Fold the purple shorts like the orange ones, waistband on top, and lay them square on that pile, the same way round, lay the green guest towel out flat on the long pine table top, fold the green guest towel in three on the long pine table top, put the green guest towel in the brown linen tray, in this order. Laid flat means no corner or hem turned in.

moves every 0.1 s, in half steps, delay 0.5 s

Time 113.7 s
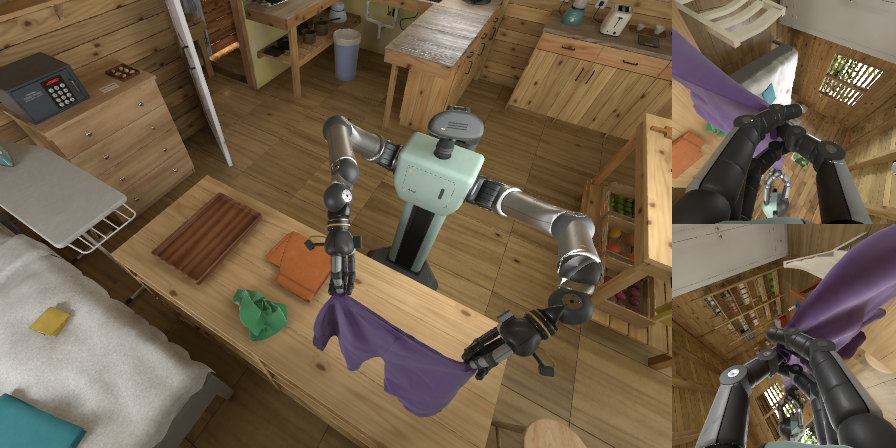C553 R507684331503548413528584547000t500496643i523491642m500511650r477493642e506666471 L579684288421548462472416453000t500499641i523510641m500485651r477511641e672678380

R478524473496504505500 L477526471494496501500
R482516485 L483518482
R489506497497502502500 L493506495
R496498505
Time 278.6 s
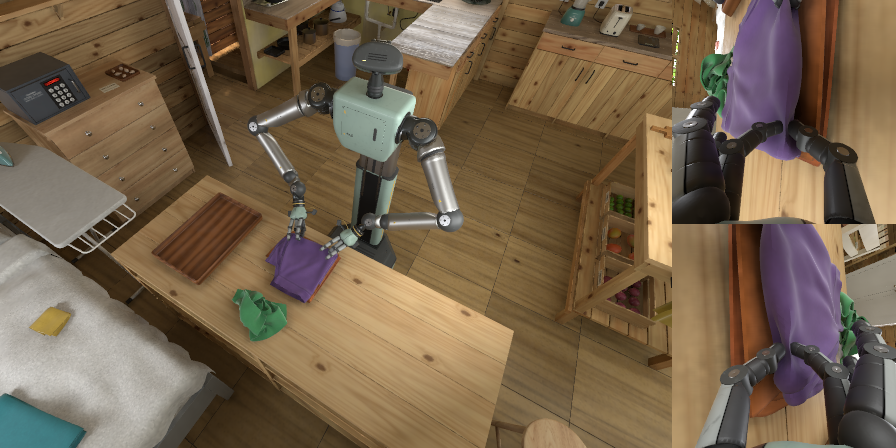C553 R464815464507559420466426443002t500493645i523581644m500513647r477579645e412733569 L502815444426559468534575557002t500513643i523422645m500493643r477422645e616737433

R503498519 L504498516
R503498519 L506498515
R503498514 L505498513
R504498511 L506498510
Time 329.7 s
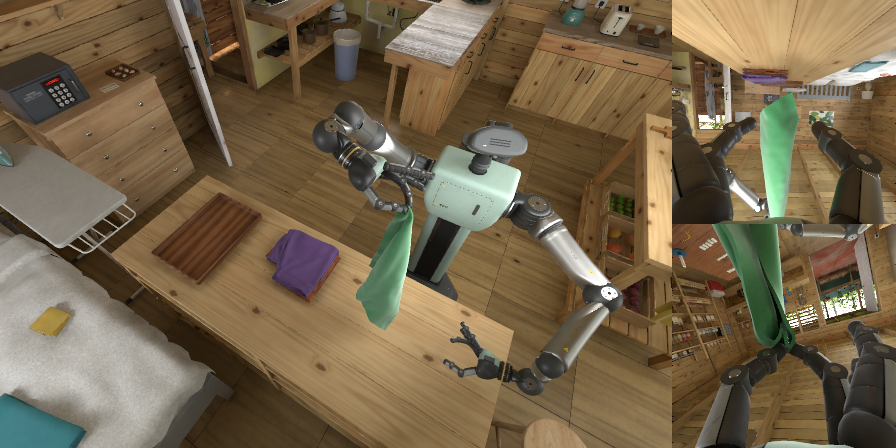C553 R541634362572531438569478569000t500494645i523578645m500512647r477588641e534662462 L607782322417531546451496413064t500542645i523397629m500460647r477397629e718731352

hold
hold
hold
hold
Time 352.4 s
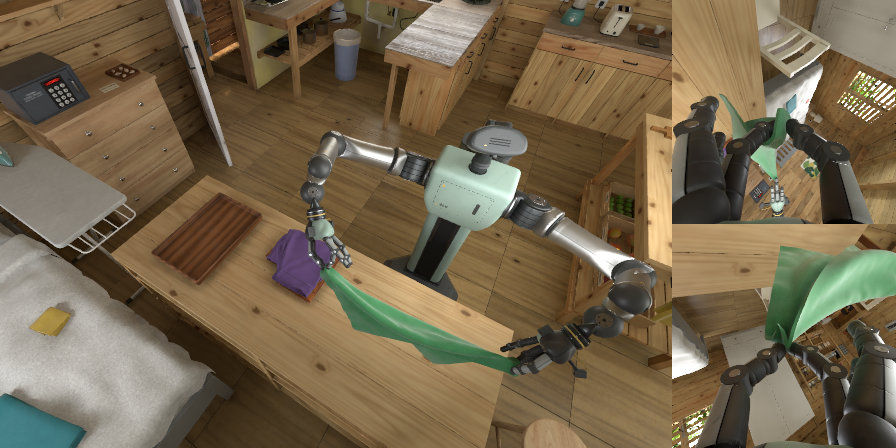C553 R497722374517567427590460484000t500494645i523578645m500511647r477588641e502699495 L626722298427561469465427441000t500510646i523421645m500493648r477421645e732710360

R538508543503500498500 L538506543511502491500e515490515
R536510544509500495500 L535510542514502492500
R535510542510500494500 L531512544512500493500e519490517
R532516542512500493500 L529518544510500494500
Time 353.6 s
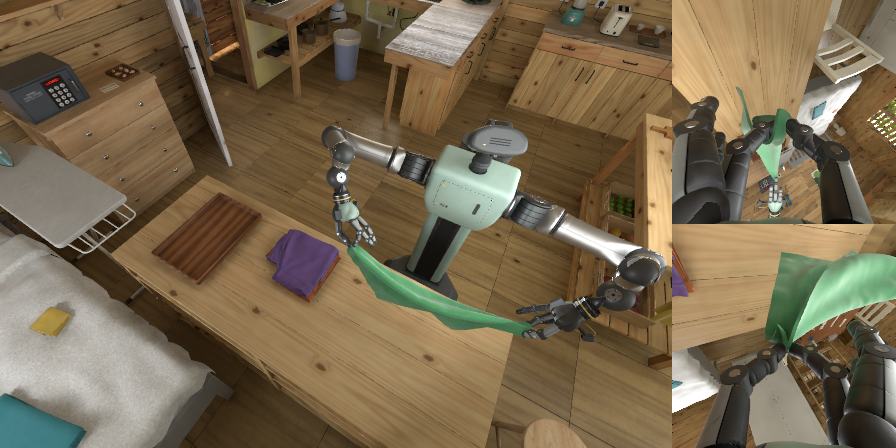C553 R519731401522576439586456475000t500494645i523578645m500511647r477588641e503705513 L648732324437577487456451425000t500509646i523421645m500493648r477421645e746711370

hold
hold
hold
hold
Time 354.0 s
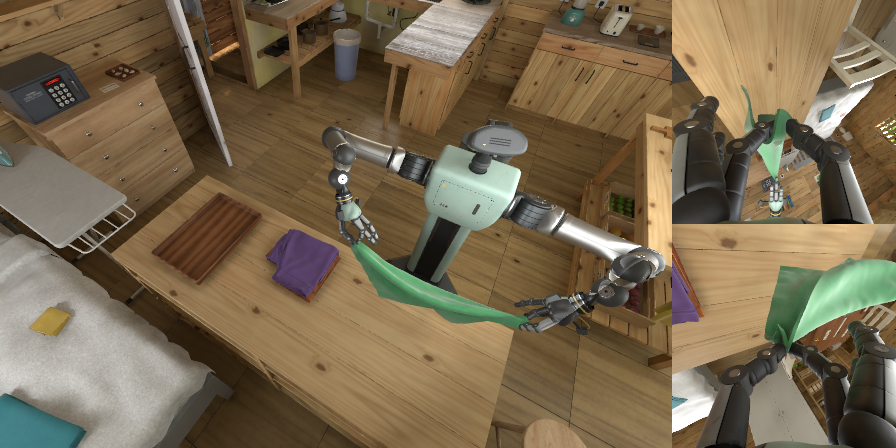C553 R523738408526580445584454472000t500494645i523578645m500511647r477588641e503709516 L652738332440579491454456423000t500509646i523421645m500493648r477421645e750714374

hold
R500512500 L499510498
R495526496502500499500 L499526494
R491542489503500498500 L495542487
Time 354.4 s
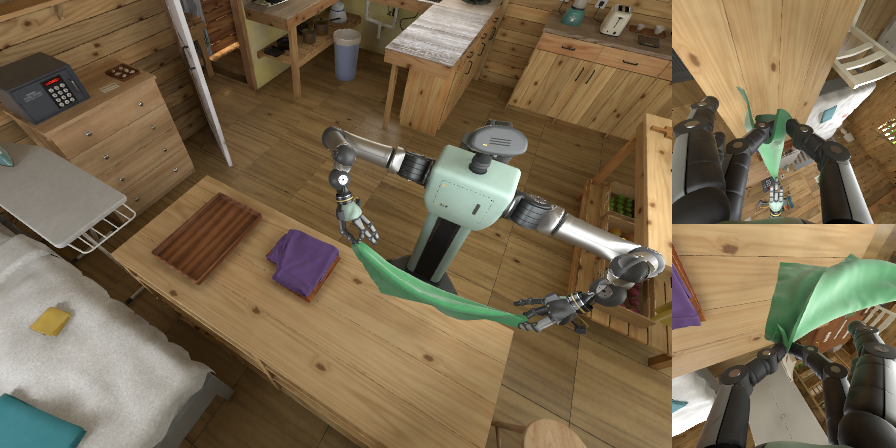C553 R523739409526580446584454472000t500494645i523578645m500511647r477588641e503709517 L652739333440580492454457422000t500509646i523421645m500493648r477421645e750714374

R489552481503500498500 L490552483
R486556476 L488558482
R486554476502500499500e496502484 L488556479500500500500
R484552475 L488552475502500499500e490500490
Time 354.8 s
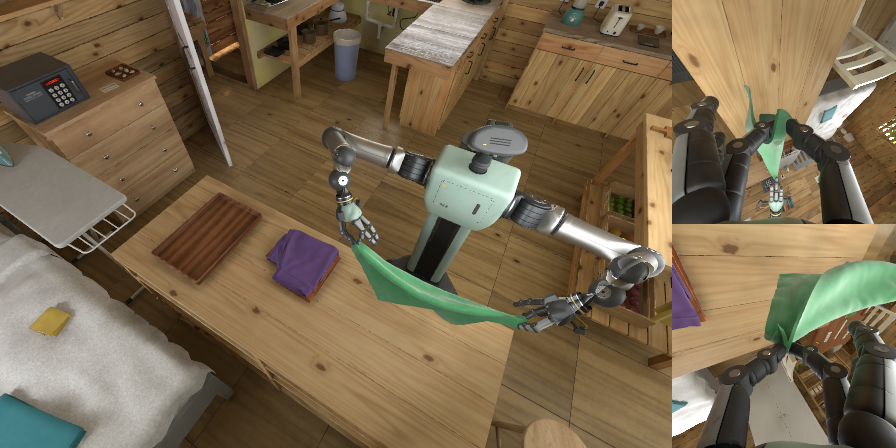C553 R523741409526580446584454472000t500494645i523578645m500511647r477588641e503709517 L652741332440580492454457422000t500509646i523421645m500493648r477421645e750714374

R483550473 L486550471
R479552470498500501500 L482548467502500499500
R477548467 L479550466
R478546464498502501500 L479548462
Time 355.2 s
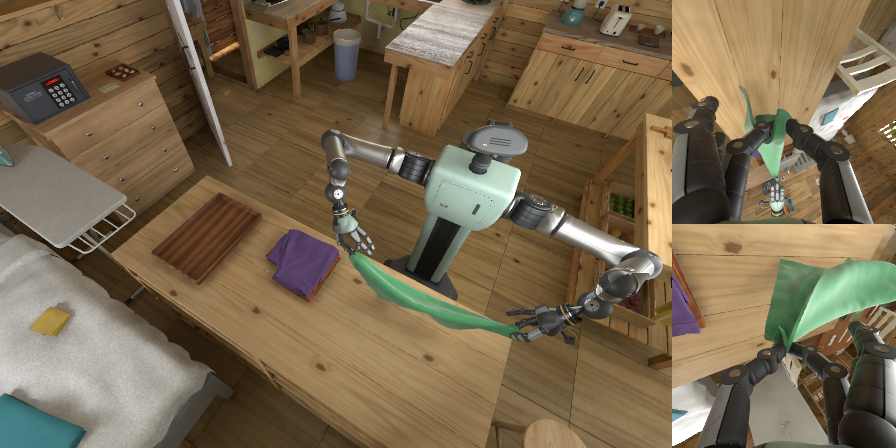C553 R520753404527581449583453470000t500494645i523578645m500511647r477588641e502711514 L649753328440580492453458422000t500509646i523421645m500493648r477421645e751717374

R480544463497502502500 L479544462502500499500
R481540465e496498468 L477542462
R481542465 L477542462501498497500
R479540466498500501500 L479542462
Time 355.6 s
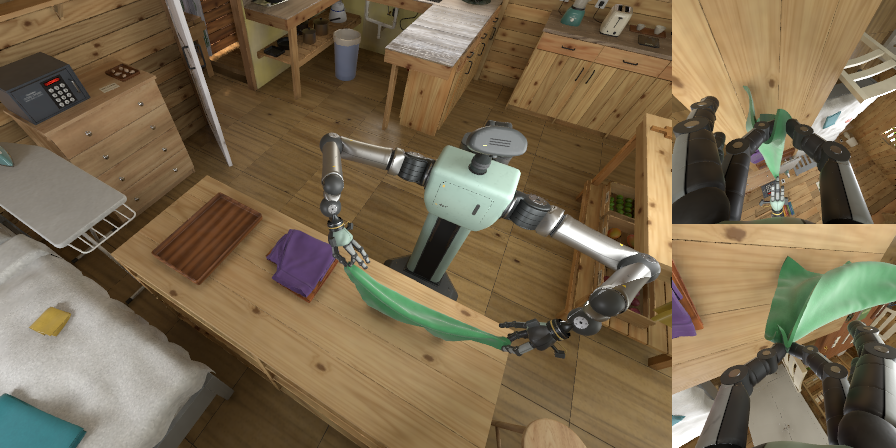C553 R516764397528581449583453471000t500494645i523578645m500511647r477588641e501712510 L645764321441581494453460422000t500509646i523421645m500493648r477421645e747718371

R479544466498500501500 L479542462502500499500
R480544463 L478542464
R481544462 L479544466502500499500
R480544463 L478542464503498498500
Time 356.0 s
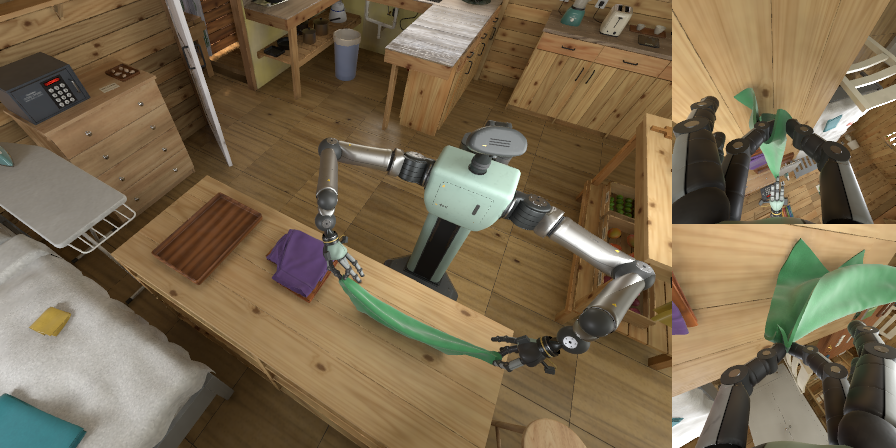C553 R511774389527581448584453471000t500494645i523578645m500511647r477588641e500713503 L640775312442581495452461421000t500509646i523421645m500493648r477421645e740718365

R478544464 L478542464503498498500
R476546465 L478542464503500498500
R478546464498502501500 L481544465503500498500
R478544464 L481542465505500497500
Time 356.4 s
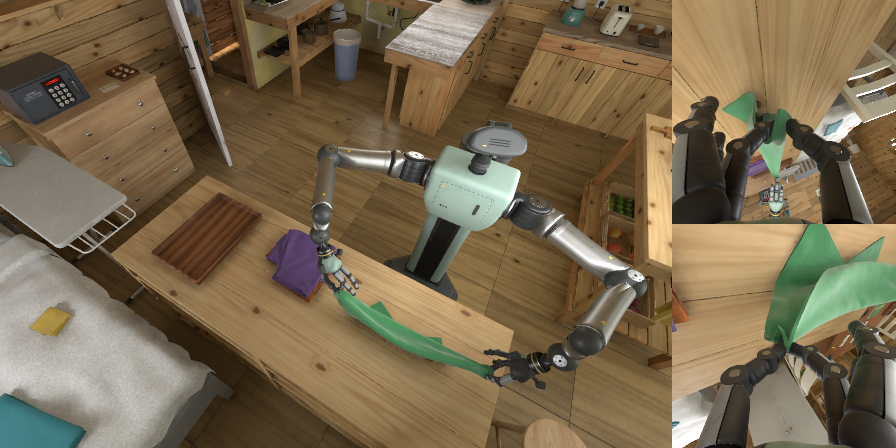C553 R506784380527581447584453472000t500494645i523578645m500511647r477588641e499714494 L635784304443582497452463421000t500509646i523421645m500493648r477421645e732720359

R478546464498500501500e508516445 L480542463504500495500
R476546465 L479542462503498496500
R478542469 L481542465503498498500
R484534475 L483534473503500498500
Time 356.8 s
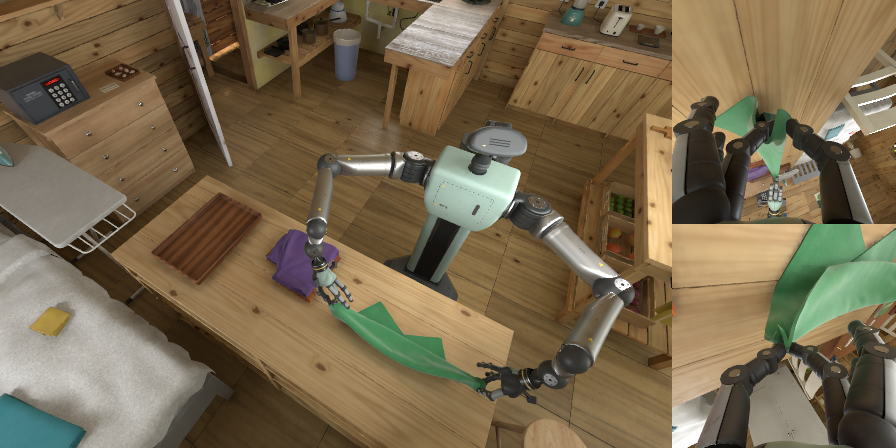C553 R501794372527581447584453471000t500494645i523578645m500511647r477588641e499717484 L630794295444583499451466419000t500509646i523421645m500493648r477421645e721723353

R489522481 L487524484
R496510493 L494510494
hold
hold
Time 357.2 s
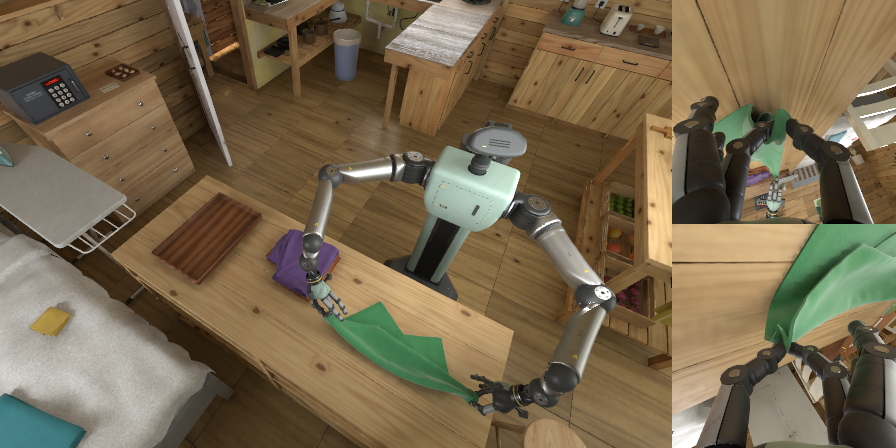C553 R496805364527580447584453472000t500494645i523578645m500511647r477588641e501721474 L625804287446584502451471418000t500509646i523421645m500493648r477421645e707726349

hold
hold
hold
hold
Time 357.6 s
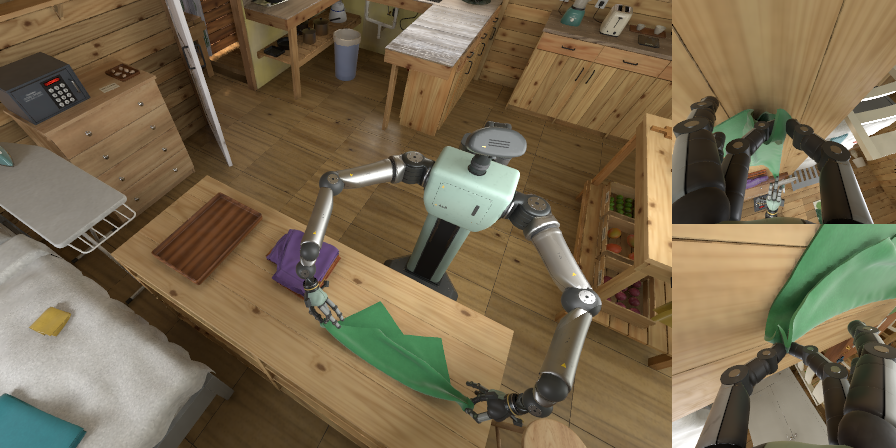C553 R494810360527580446584453472000t500494645i523578645m500511647r477588641e502724467 L623809283447585503450472418000t500509646i523421645m500493648r477421645e697728347

hold
L501498502t500482490i500497498m500530482r500497498
Lt500502497i500489493m500505494r500489493
Lt500523500i500482489m500478499r500486492
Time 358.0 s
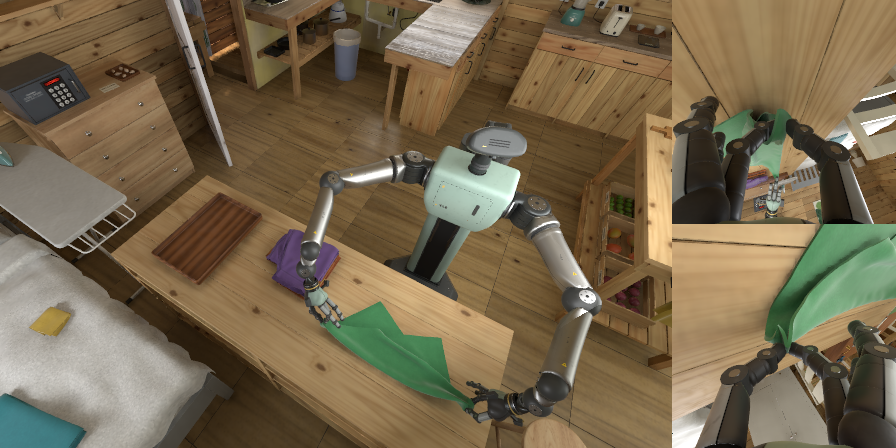C553 R494809360526580446584453472000t500494645i523578645m500511647r477588641e502724467 L623809283447585503450472418000t500509646i523421645m500493648r477421645e697728347

Lt500529500i500483489m500469499r500483489
R501498502 Lt500530500i500486489m500466500r500487491
Lt500518499i500492493m500481499r500490492
Lt500508499m500494499
hold
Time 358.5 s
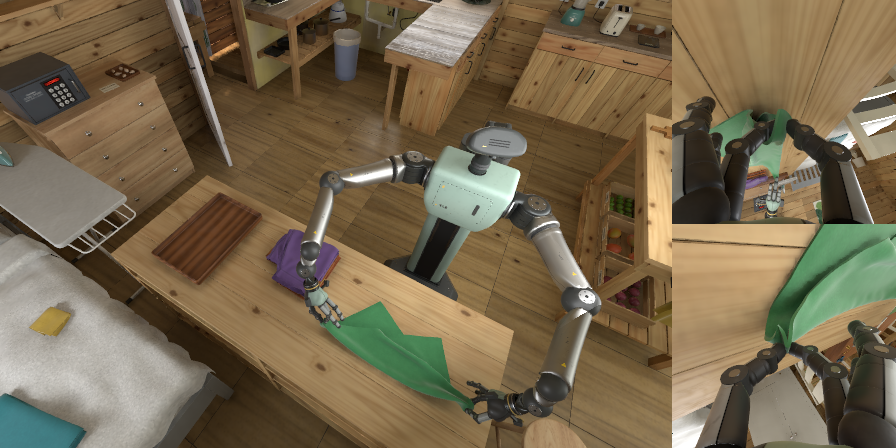C553 R494809360526580446584453472000t500494645i523578645m500511647r477588641e502724467 L623809283447585503450472418001t500511645i523415642m500492647r477415642e697728347

hold
hold
hold
hold
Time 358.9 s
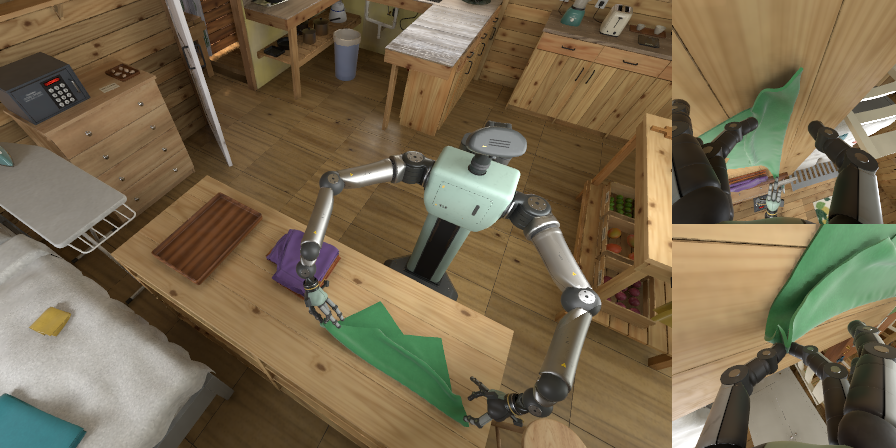C553 R494809360526580446584453472000t500494645i523578645m500511647r477588641e502724467 L623809283447585503450472418060t500539645i523399630m500461646r477400631e697728347

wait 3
L507490501502500499500
L516480496
L526470490502500499500
L537464489
L537458489502500499500
L535460490503500498500
L527468492
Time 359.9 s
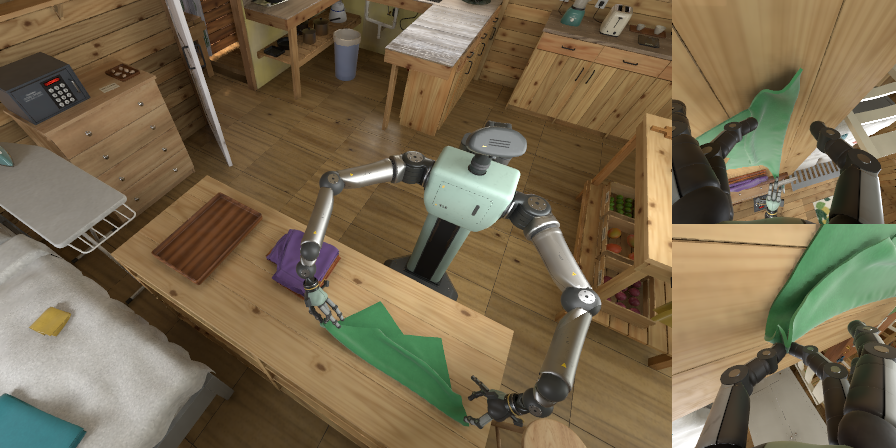C553 R494809360526580446584453472000t500494645i523578645m500511647r477588641e502724467 L623809283447585504450473418061t500540645i523398629m500462646r477398630e696728347

L521478493
L511488499
hold
hold
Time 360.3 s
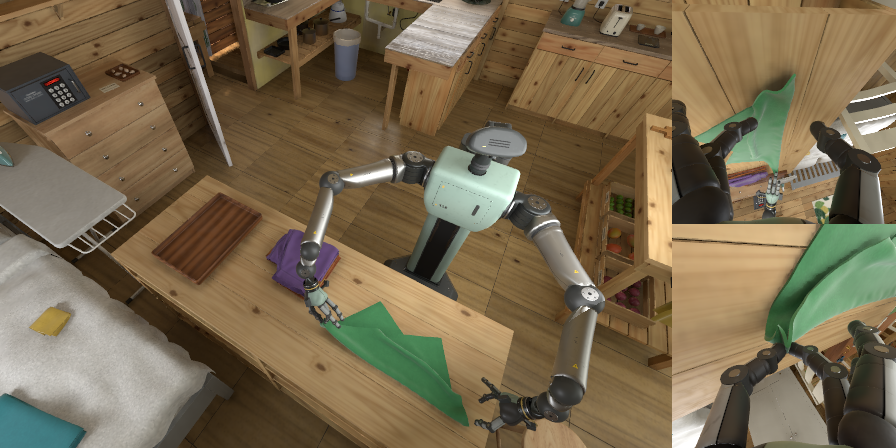C553 R494809360526580446584453472000t500494645i523578645m500511647r477588641e502724467 L630801280448585505450474417061t500540645i523398629m500462646r477398630e697723347

hold
hold
hold
L498500505
